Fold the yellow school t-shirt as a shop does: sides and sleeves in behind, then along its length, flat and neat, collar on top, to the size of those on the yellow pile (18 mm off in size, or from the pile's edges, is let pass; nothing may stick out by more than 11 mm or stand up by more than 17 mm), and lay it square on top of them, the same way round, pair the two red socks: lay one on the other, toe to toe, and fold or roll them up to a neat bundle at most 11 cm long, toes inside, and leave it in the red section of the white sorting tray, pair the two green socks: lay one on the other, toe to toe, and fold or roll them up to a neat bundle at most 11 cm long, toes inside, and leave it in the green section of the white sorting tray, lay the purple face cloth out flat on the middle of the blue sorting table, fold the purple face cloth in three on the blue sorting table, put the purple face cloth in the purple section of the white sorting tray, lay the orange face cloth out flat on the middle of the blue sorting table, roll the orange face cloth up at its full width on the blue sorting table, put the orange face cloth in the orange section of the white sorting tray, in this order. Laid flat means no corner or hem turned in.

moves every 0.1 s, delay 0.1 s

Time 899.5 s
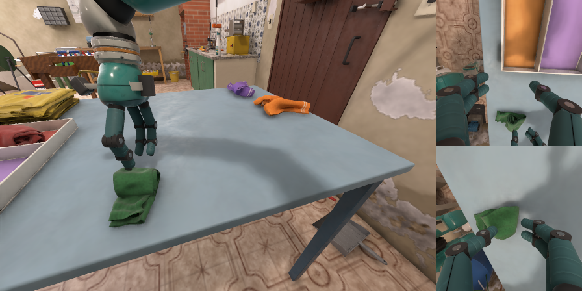C534 R463544307499597475502525597040t500471645i512528647m488528647e533472301 L413528277500600500471501596069t500544645i512457647m488457647e381431222 E483534

R501512499
R501511499
R500509499
R499508499
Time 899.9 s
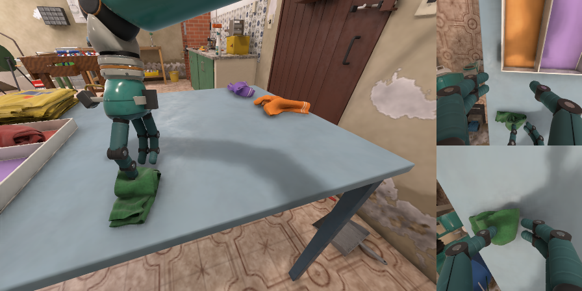C534 R463549306499597475502525597040t500471645i512528647m488528647e533474301 L413528277500600500471500596069t500544645i512457647m488457647e381431222 E483534

R499506500
R500503500
hold
R500500500
hold
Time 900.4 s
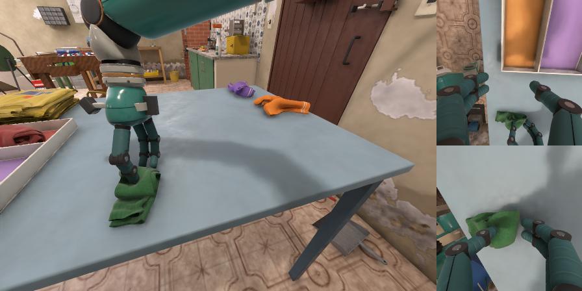C534 R463550306499597475502525597040t500471645i512528647m488528647e533475301 L413528277500600500471500596069t500544645i512457647m488457647e381431222 E483534

hold
R500501500
R500502499
R500502499
R500502499
R500503500
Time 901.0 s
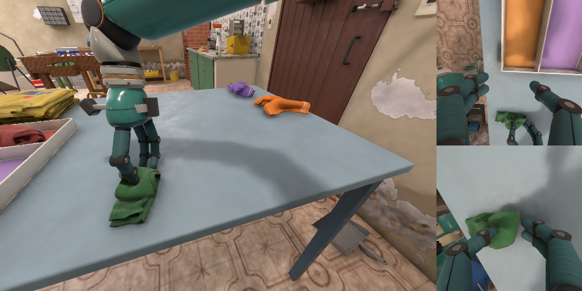C534 R463551306499597475502525597040t500471645i512528647m488528647e533476301 L413528277500600500471501596069t500544645i512457647m488457647e381431222 E483534

R500503499
R500502499
R500502500
hold
hold
